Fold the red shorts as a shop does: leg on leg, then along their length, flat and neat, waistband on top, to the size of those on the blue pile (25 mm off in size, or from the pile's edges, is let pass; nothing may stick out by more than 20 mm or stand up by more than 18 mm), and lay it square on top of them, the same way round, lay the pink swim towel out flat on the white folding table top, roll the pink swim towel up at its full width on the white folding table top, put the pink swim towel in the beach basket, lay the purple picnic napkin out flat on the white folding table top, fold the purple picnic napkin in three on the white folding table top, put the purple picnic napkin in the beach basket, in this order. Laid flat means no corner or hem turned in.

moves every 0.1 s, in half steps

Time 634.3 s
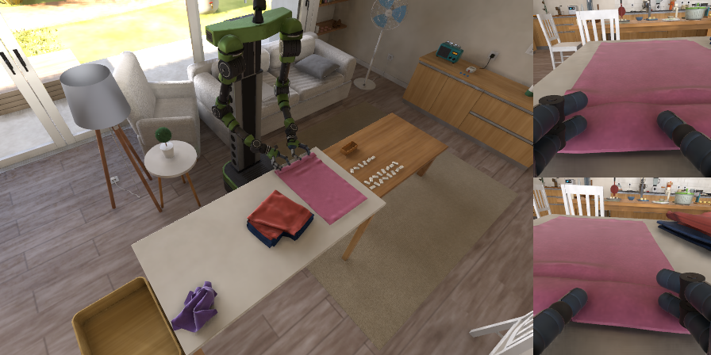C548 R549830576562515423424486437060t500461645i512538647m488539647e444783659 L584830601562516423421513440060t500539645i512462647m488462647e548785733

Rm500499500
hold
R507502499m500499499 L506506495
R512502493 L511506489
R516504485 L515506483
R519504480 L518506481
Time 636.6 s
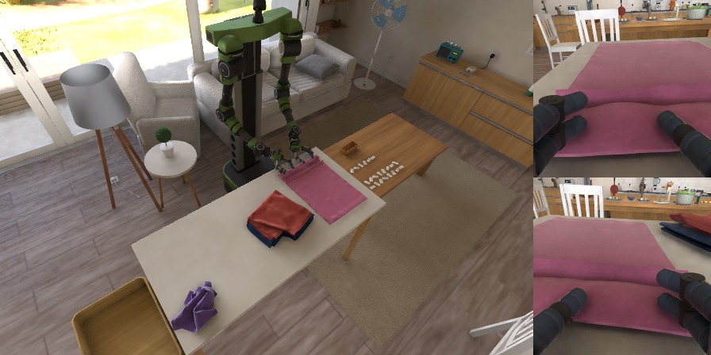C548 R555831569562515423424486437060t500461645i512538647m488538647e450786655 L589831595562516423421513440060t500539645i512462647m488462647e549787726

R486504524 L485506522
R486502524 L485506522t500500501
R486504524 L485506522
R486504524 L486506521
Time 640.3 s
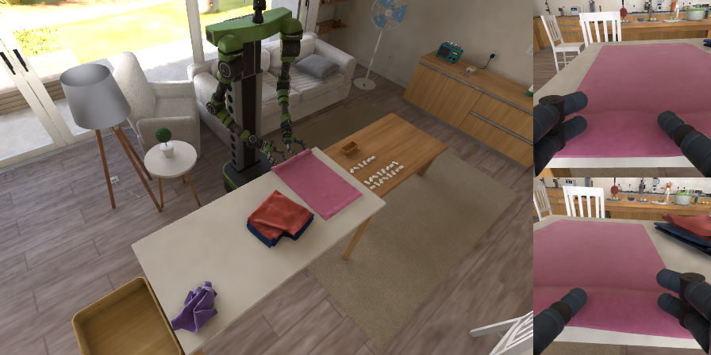C548 R542827584562516423424486436060t500461645i512538647m488538646e435779663 L577827610562516423422513439060t500540645i512462647m488462646e550782743

hold
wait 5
R507502502 L509500498
hold
Re507506522 L507500499e513510497
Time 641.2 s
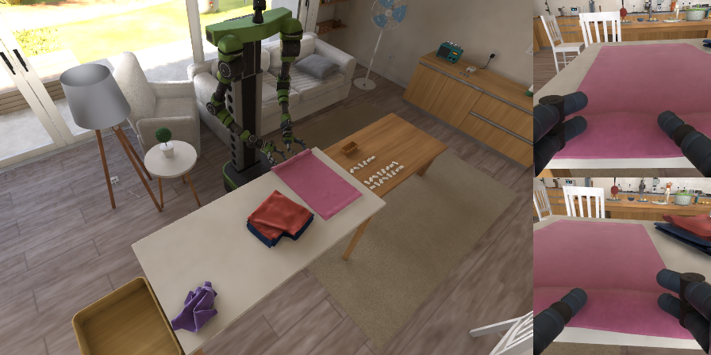C548 R542827584562515423424486436060t500461645i512538647m488538646e435779663 L577826610562516423422513439060t500540645i512462647m488462646e550782744

L506502498
Re504510528 L504502499e514516502
R504502502 L504502499500502500500
Re505512529 Le512518503
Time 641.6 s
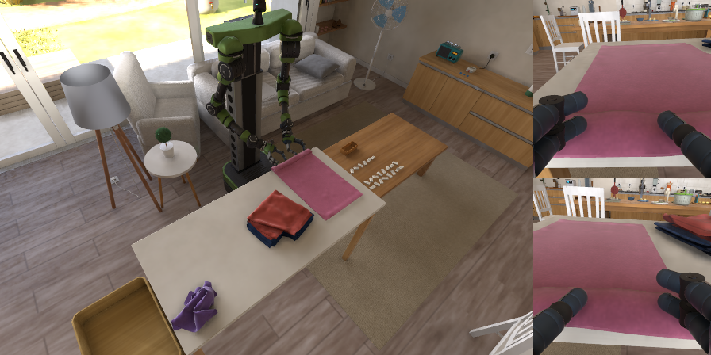C548 R542827584562516423424486436060t500461645i512538647m488538646e434781664 L576827610562516423422513439060t500540645i512462647m488462646e550784744

Re505512529 L506502501e512520503
Re504516528 L507508502e514522502
Re504516528 L505510503503500500500e515522503
Re504516528 L507514505e515524503
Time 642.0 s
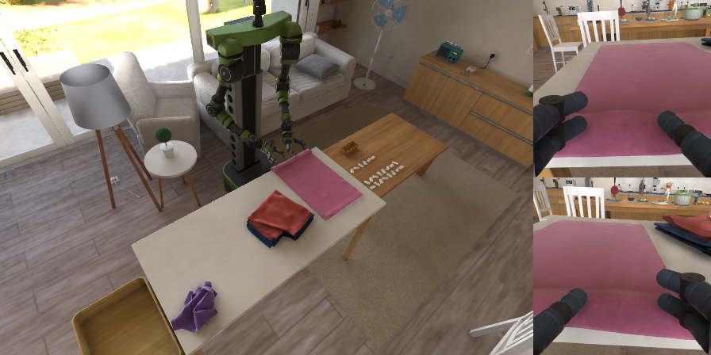C548 R542827584562515423424486436060t500461645i512538647m488538646e433784665 L577827610562517423421514440060t500540645i512462647m488462646e550786745

Re504518528 L508512504e514524502
Re505518529 L511514504501498502500e514526502
Re505520529 L512516506e512526503
Re505520529 L515516506500498500500e511528501
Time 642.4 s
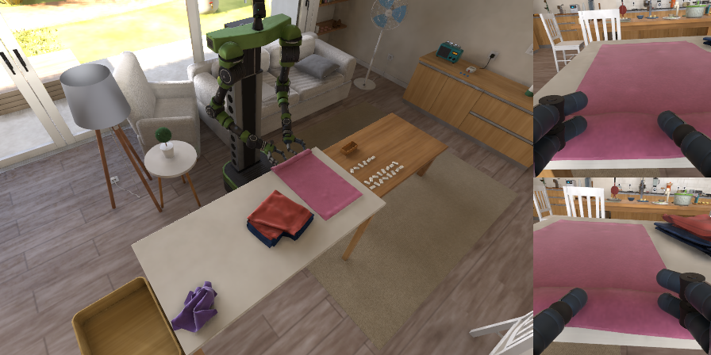C548 R542827584562515423424486436060t500461645i512538647m488538646e432787665 L577826610562517424422514439060t500540645i512462647m488462646e550790747

Re505522529 L516514508e508528501
Re505522529 L518514506e507530502
Re505522529 L518512506e506530501
Re505522529 L519512505e506530501
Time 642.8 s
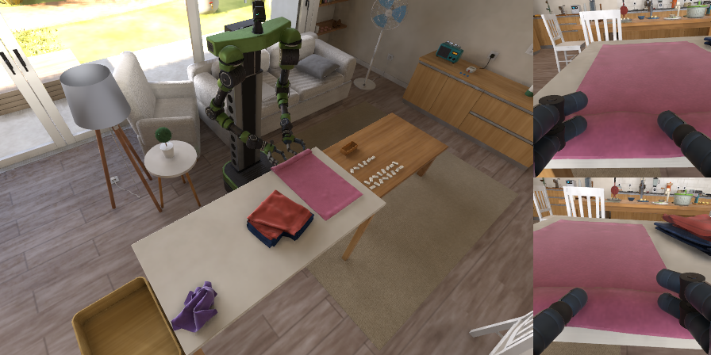C548 R542827584562515423424486436060t500461645i512538647m488538646e431791666 L576826610563517424422514439060t500540645i512462647m488462646e550794748

Re505522529 Le504530499
Re507524528 Le504532499
Re507524528 Le504532499
R507502502e507524528 L518508504497500500500e504532499
